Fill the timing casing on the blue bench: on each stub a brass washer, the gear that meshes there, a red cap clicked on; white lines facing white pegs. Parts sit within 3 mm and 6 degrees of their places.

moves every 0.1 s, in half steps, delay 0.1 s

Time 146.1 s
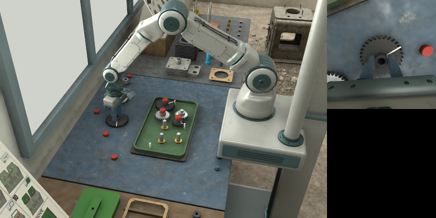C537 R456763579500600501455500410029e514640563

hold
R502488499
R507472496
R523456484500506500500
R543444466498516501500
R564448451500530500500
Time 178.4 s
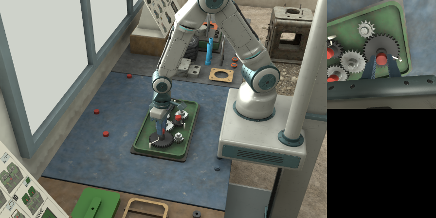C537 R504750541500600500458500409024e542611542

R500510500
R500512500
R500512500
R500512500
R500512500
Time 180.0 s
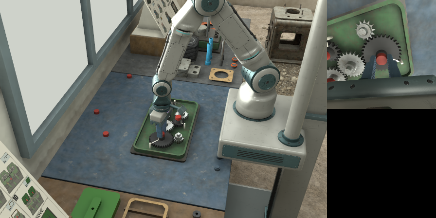C537 R504753541500600500458500409029e539613541

hold
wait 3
R498484501
R490468504
R465462508
R437472516
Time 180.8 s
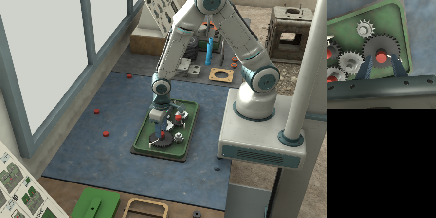C537 R503749541499600500458500409041e542611542

R410488522
R401502526
R397512524
R397518524
R399524523
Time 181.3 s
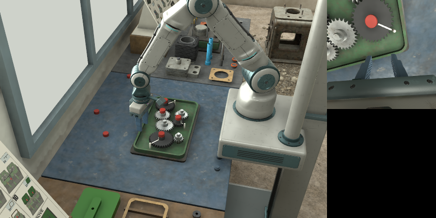C537 R480748547500600500458500409041e531619545

R400528524
R400532524
R404534524
R417534521
R431532517
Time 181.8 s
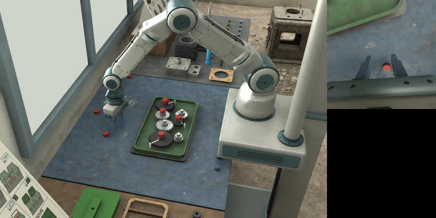C537 R455756554500600500458500409041e516636548

R452528511
R473524505
R488514503
hold
hold
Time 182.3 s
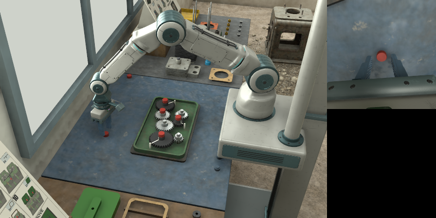C537 R446761556500600500458500409041e511643549

hold
R500502500
R500506500
R500510500
R500512500
R500512500
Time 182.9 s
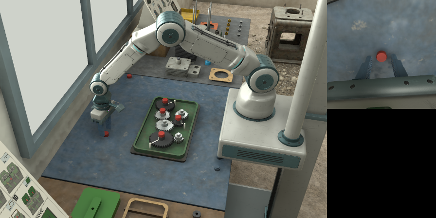C537 R446763556500600500458500409041e511644549

R503512501
R503512501
hold
R500504500
hold
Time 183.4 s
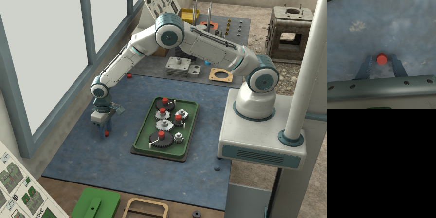C537 R446765556500600500458500409041e510646550

hold
hold
R500500500500500500460
hold
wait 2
R500492500
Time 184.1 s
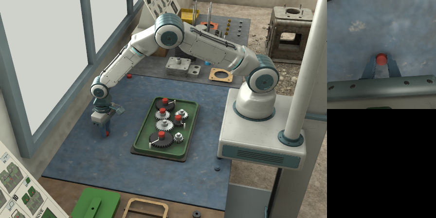C537 R446766556500600500458500409024e510646549

R506478501
R518464503
R545458505
R569456509
R589460511
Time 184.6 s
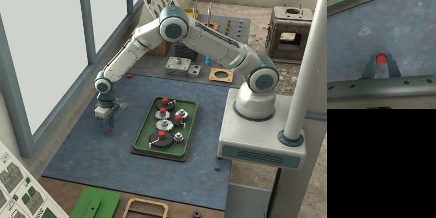C537 R454757557499600500458500409024e516636550

R599466512
R604470513
R604474513
R604478513
R604482513
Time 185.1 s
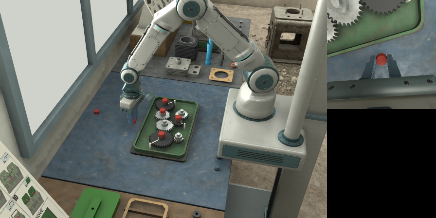C537 R480750559499600500458500409024e531619552

R606484512
R602488512
R589494511
R571500508
R548508506
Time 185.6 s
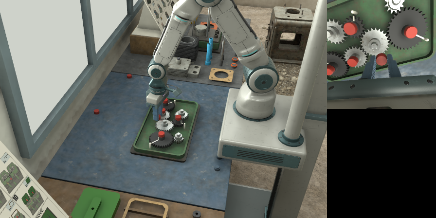C537 R503748562499600500458500409024e542610554

R530510503
R513508502
hold
hold
R500500500
R500502500
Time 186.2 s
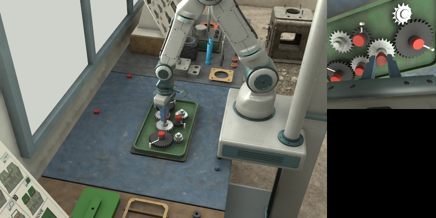C537 R507749562500600500458500409024e543610555

R500506500
R500508500
R500510500
R500512500
R500512500
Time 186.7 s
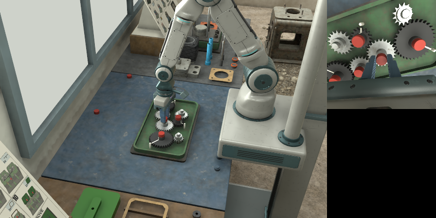C537 R507751562500600500458500409024e541611555

R500512500
R500512500
R500512500
R500514500
R500516500
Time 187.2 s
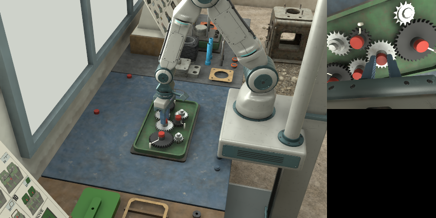C537 R507753562499600500458500409024e539612556

R498500501
R500500500
hold
hold
hold
